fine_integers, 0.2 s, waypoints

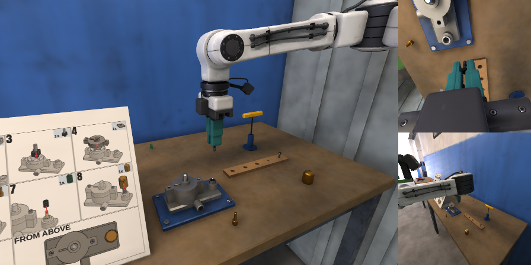R 798 178 152, 0 0 -100, 99 11 0, 9. Base. Camera 356 364 364, 88 -29 -37, -31 -95 -2
79796,17829,15169,-20999,-23351,60,909,0,0,0

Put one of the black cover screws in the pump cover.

78641,21964,15315,-20997,-23341,47,39,4,-1,-1
